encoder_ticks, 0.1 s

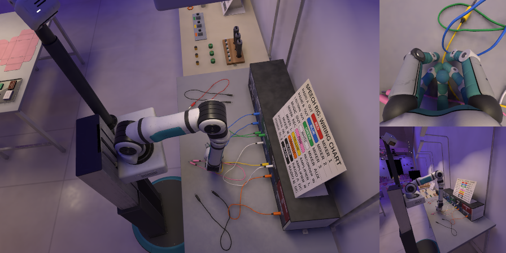R joints 14 65 123 -83 -43 133, 412 86 864, 15 65 -74, 43 -72 -54, 19, tips 0 -25 147, 23 -8 146, 4 5 145, 12 -17 93, -6 -1 145. Torso joints 876. Base. Camera 286 -592 2225, 2 54 -84, 96 -23 -13
2211,2789,3442,1108,1563,3560,19,0,-25,147,23,-8,146,4,5,145,12,-17,93,-6,-1,145,876,0,0,2048

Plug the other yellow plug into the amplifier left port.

2246,2794,3468,1118,1563,3515,18,0,-25,147,23,-8,146,-4,4,142,12,-17,93,-2,5,141,876,0,0,2048
